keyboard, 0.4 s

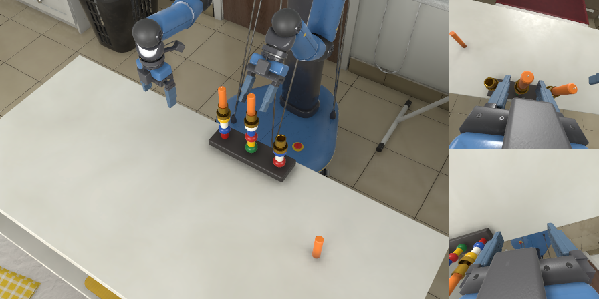R -235 1067 1066, 0 100 0, -74 0 67, 94. L 36 1000 957, -40 71 -58, -82 0 57, 56. Camera 1217, -3 78 62, 100 4 0

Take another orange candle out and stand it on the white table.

L> a5 f1 s7
